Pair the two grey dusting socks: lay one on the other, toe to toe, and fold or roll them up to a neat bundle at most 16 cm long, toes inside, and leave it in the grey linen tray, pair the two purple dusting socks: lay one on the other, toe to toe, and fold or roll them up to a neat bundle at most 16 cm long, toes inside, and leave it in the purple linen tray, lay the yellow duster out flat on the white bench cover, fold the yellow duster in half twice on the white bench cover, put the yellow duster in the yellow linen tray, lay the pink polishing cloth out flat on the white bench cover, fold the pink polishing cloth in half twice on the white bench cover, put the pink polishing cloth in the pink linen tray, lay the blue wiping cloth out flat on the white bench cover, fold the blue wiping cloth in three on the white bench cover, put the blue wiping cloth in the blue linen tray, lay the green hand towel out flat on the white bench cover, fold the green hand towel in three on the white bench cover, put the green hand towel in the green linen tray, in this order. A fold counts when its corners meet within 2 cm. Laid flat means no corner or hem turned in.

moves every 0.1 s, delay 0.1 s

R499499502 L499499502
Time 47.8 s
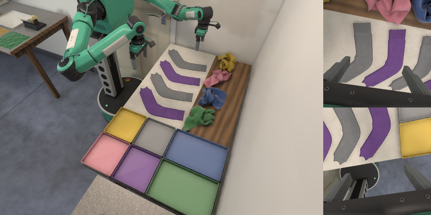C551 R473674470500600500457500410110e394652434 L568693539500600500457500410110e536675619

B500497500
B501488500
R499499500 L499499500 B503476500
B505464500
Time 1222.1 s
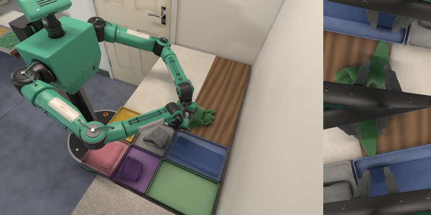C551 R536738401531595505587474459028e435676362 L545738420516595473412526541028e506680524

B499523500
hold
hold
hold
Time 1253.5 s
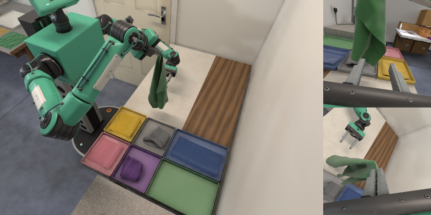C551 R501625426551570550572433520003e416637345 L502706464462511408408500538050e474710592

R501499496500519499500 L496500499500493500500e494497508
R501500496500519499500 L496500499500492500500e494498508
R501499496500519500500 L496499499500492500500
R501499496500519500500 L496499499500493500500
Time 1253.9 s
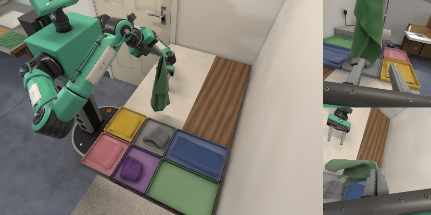C551 R502625424564569532574433497003e413630344 L501706463473510404404500527050e471708597

R502499496500520500500 L497499499500493500500
R501499496500520500500 L496499499500493500500
R501499496500519500500 L496499499500493500500
R501499496500518500500 L496499499500493500500
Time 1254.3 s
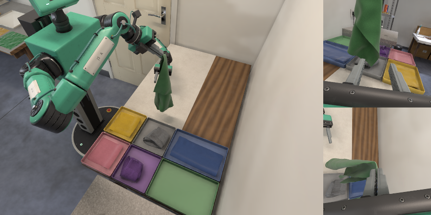C551 R503625423571569513570433476003e414624347 L500706463483510402401500517050e469706600

R501499496500518500500 L497500499500493500500
R501499496500518500500e506483512 L497499499500493500500
R501499496500518500500 L497498499500493500500
R501499496500518500500 L496499499500493499500
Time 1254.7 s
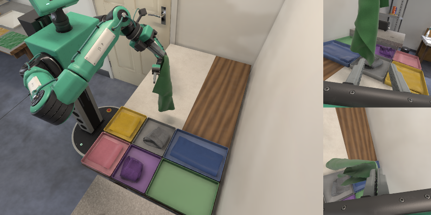C551 R504625421572570496563433461003e416620350 L499706462492510401400500508050e468705602

R501499496500517500500 L496499499500494499500
R501499496500516500500 L497499499500494500500
R501499496500516500500 L497499499500494500500
R500500497500516500500 L497499499500495500500
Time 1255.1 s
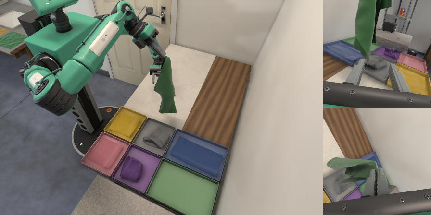C551 R505625420569570479552433447003e419614356 L499706462501510401400500499050e468701605

R500499497500515500500 L497499499500495500500
R500500497499514500500 L497499499500495500500
R501499496500514500500 L497499498500495500500
R500499497500513500500e506491514 L497499498500496500500
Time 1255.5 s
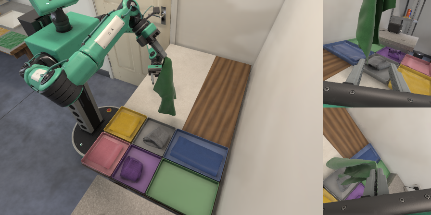C551 R506625418562570463538433436003e423610363 L498706462509510401400500491050e471694606

R500499497500512500500e502485514 L498499499500497500500
R500498497500511500500e499482514 L498499500501497500500
R500498498500511499500e500485514 L497498499500497500500
R500499497500510500500e501487514 L498498499500497499500
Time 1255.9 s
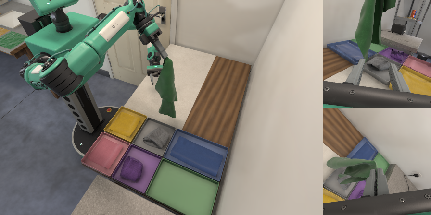C551 R507625418555570455528433431003e423605367 L498706462514510401401500486050e475687606

R500500497500509500500e501488513 L497500499500497500500
R500499498500508500500e500489511
R499499499500505499500 L498500500501499500500
hold
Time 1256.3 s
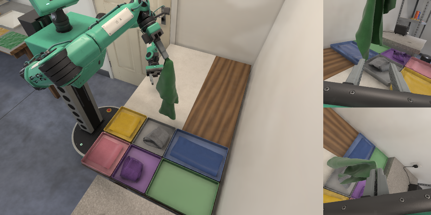C551 R508625417549570448519433428003e423599373 L497706462517510402401500483050e479680606

R498499499
L498499499
hold
hold
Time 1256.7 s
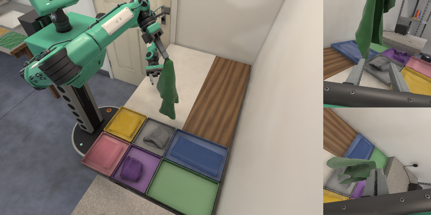C551 R508625417549570448519433428003e423599373 L497706462517511402402500483050e479679606

hold
hold
hold
hold
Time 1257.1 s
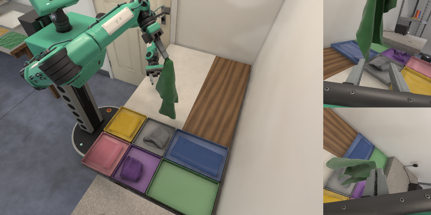C551 R508625417549570448519433428003e423599373 L497706462517511402402500483050e479679606

hold
hold
hold
hold
hold
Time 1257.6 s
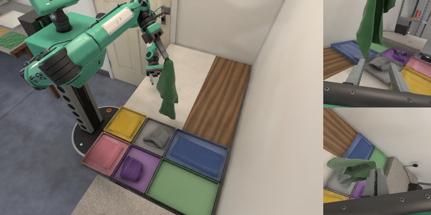C551 R508625417549570448519433428003e423599373 L497706462517511402402500483050e479679606

hold
hold
hold
L499499498500500500503
L501499494499502500500
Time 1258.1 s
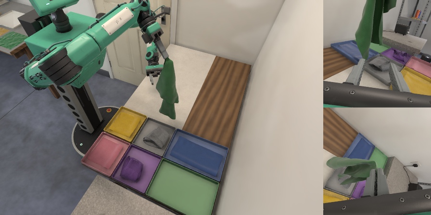C551 R508625417549570448519433428003e423599373 L497706462517511402402500483050e479679606

L504499489499504500494
L507501484500506500500
L510501480500507499492
L512502477499508500500
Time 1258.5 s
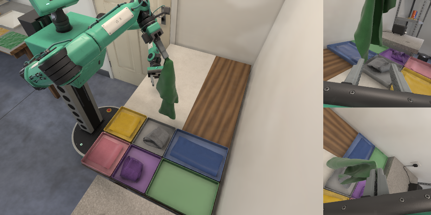C551 R508625417549570448519433428003e423599373 L499706458512510401401500488053e479687603

L512502475498509500500
L510501471498511500500
L508500468499512500500
L504501467499511500500
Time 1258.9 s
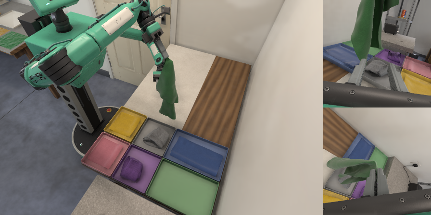C551 R508625417549570448519433428003e423599373 L505708446496508400400500504045e477712586

L501501468499510500496
L497501470499510500500
L496500474499509499500
L494501479499507500500
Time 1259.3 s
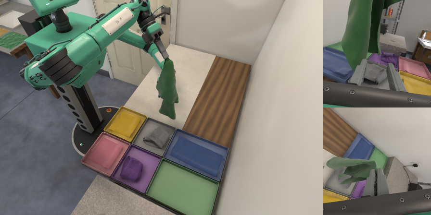C551 R508625417549570448519433428003e423599373 L506709434482506402402500518041e480717573

L494500484499505500500
L495499490500503500500
L498499496500501500503
hold
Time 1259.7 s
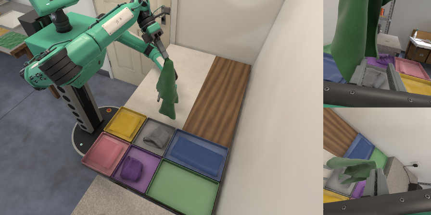C551 R508625417549570448519433428003e423599373 L504709427474505404403500526041e482720565

hold
L498499500500500499496
hold
hold
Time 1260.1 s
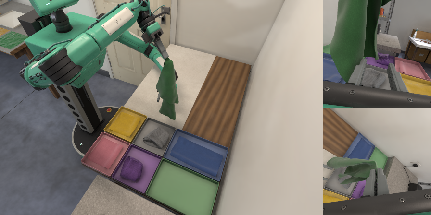C551 R508625417549570448519433428003e423599373 L504709427474505404403500526044e482720565

L499499500
hold
hold
hold
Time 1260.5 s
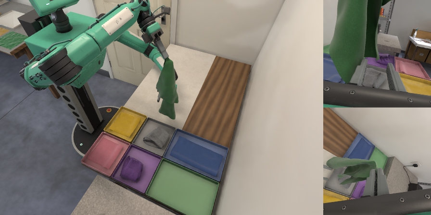C551 R508625417549570448519433428003e423599373 L504709427474505404403500526040e482720565

hold
L498499496500500500503
L496500492
L495501487500500500496e505499489
L494501484e506499487
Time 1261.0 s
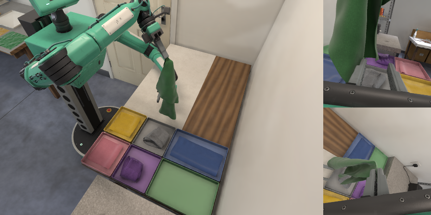C551 R508625417549570448519433428003e423599373 L504709426474505404403500526043e482721563

L494500483e504501485
L493501484
L494500486
L495501489
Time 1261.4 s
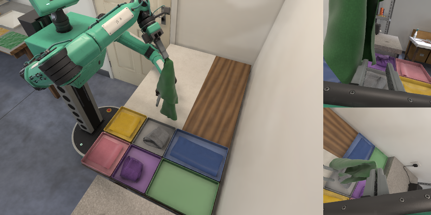C551 R508625417549570448519433428003e423599373 L502710419474505404403500526038e483721558

L497500494500500500503
L499499498501500500503
L499499500501500500495
L499499501500500500500
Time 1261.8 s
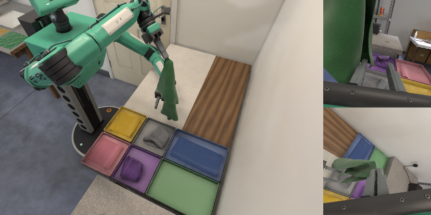C551 R508625417549570448519433428003e423599373 L501710416474505404403500526041e484721556

hold
L499499500
hold
hold
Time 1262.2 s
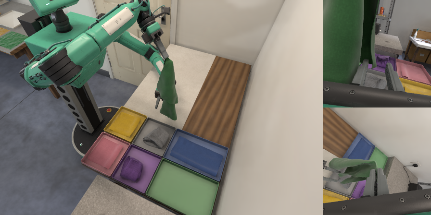C551 R508625417549570448519433428003e423599373 L501710416474505404403500526036e484721556

hold
hold
hold
hold
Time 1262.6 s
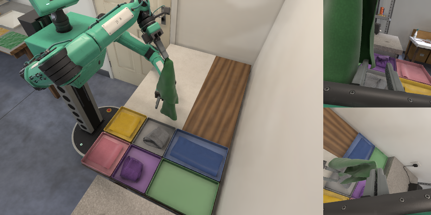C551 R508625417549570448519433428003e423599373 L501710416474505404403500526036e484721556

hold
hold
hold
hold
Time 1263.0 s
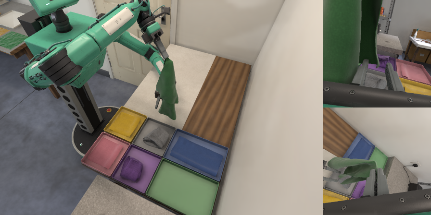C551 R508625417549570448519433428003e423599373 L501710416474505404403500526036e484721556

hold
hold
hold
hold
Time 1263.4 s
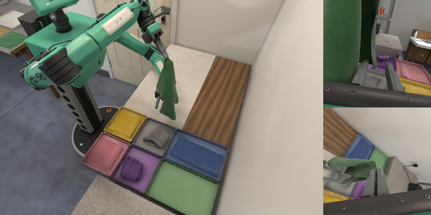C551 R508625417549570448519433428003e423599373 L501710416474505404403500526036e484721556

hold
hold
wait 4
L498499499500500500489
L498500498500500500480
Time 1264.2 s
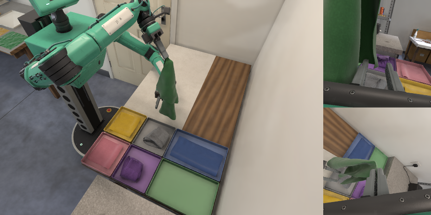C551 R508625417549570448519433428003e423599373 L501710416474505404403500526036e484721556

L498500497
hold
hold
L499499499500500500494
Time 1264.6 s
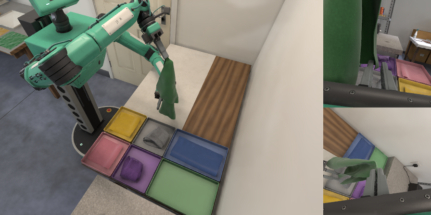C551 R508625417549570448519433428003e423599373 L500711415474505404403500526016e484721555

hold
hold
L498499500500500499497
hold
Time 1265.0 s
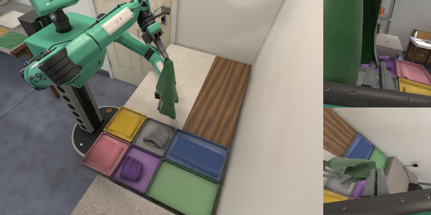C551 R508625417549570448519433428003e423599373 L501711415474505404403500526002e484721555

L499499501
L499499501500500500495
hold
L499499500
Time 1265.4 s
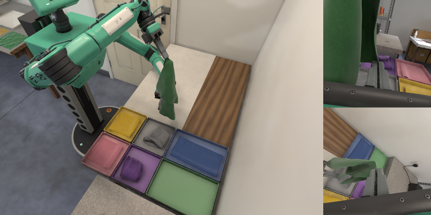C551 R508625417549570448519433428003e423599373 L500711415474505404403500526002e484721555

hold
hold
hold
hold
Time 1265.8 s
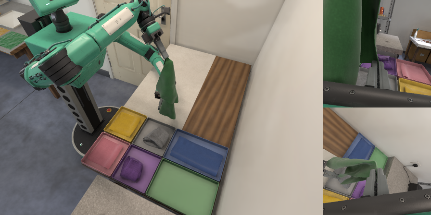C551 R508625417549570448519433428003e423599373 L501711415474505404403500526002e484721555

hold
B498501500
B491505500
B478513500
B465520500
B455525500
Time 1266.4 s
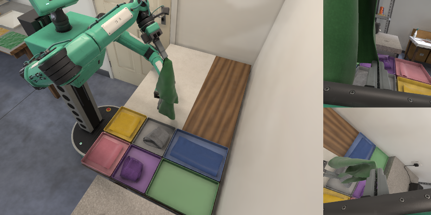C551 R506626419549570448519433428003e420599377 L498711418474506404404500526002e481721559

B450528499
B450529499
B454526499
B463521500
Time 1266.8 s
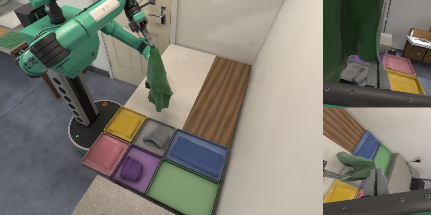C551 R490624442550569448519433428003e404599400 L483710440474505404404500526002e465721582

B476513500
B489506500
hold
hold
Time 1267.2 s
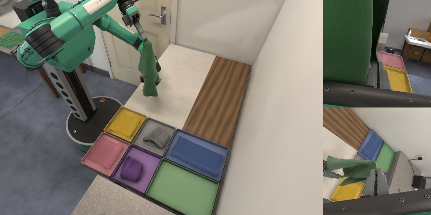C551 R485625450549569448519433429003e400599406 L477710449474505404403500526002e461721587

hold
hold
R496498502
hold
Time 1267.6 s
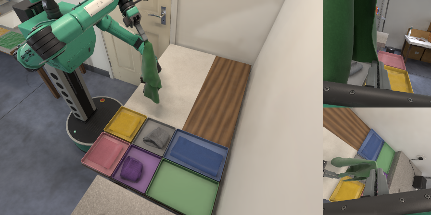C551 R485625449549570448519433428003e400599406 L478711448474505404404500526002e461721588

L500500498
hold
hold
hold
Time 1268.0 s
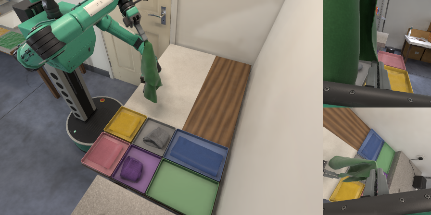C551 R485625449549570448519433428003e400599406 L478711448474505404404500526002e461721587

hold
R497500501502501500500e499499500 L498498505502500499500
R494501502504502500500e497496501 L497496510504500499500
R492501503505502500500e496495501 L497494515506500498500
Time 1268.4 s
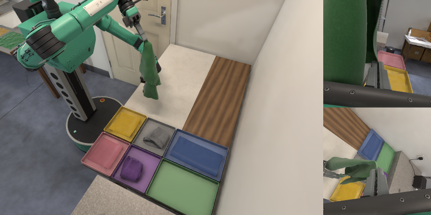C551 R485626449549571449518434427003e399598406 L477710449474507404404500526002e463719590

R492501505505502500500e496495501 L496494516506500498500
R492502505505503500500 L496493518506500498500
R492503504505503501500 L496493518507501498500
R491504504506503501500 L497492520507501498500
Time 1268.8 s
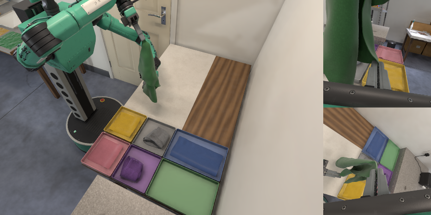C551 R482626451547574451516439423003e398596406 L476708455474515404403500526002e465713596

R491504504507503501500 L498492522508500498500
R490505505507503501500 L498491524508500498500
R489505505507503500500 L499489526508500497500
R488507505508504500500 L500489529509501496500e504473523
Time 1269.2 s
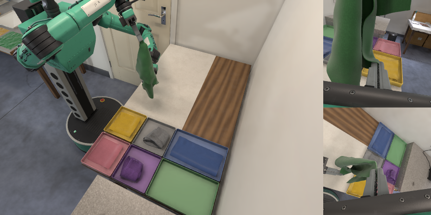C551 R479629453544579456514446417003e398598404 L476705464475526407403500526002e468704605

R488509505509504501500 L502489532509502494500e503472524
R488512505511505501500 L504488535509503491500e500473524
R488514505512506501500 L505488537509504489500e498475524
R486515505512506501500 L506488539510505488500e496474524
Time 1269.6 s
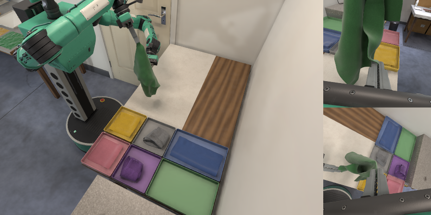C551 R474633456540585466508460409003e397602400 L478700480476542412405507529002e468690619

R485518506513506501500 L506488540510505488500e494474524
R485519507513506501500 L506487541510505487500
R485521507513506502500 L506487540510505487500
R484522507513506502500 L506487539511503489500
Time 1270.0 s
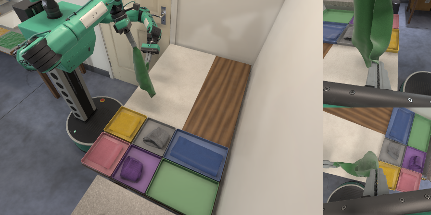C551 R470640458537590477501474403003e397606395 L480696495479556420408517536002e466681627

R484522507513506501500 L504488537511502491500
R483523507513506501500 L501489535512500493500
R482523507513506501500e494518484 L499489533513498494500
R482524508513506501500e495523484 L499489531513497495500
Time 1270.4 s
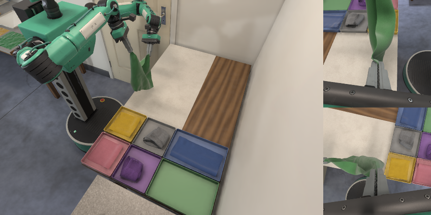C551 R463651462533594492491495401003e395615387 L482691513486572432412523542002e461670637

R482524509513506501500e497528484 L498491529513497495500
R483524508513506501500 L497492526513497495500
R483523507512506501500 L496492524512497496500
R483523506511505501500 L495493522511498496500
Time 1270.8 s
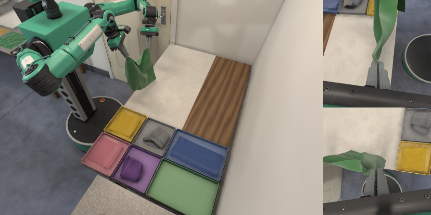C551 R457660465532594505484511402003e394623382 L482688523494583444412522542002e459666640

R483522506510504501500 L494494522511498497500
R485520506509504501500 L494496519511498497500
R486519506508504501500 L494497517510498498500
R487519506507503501500 L493498516509499498500
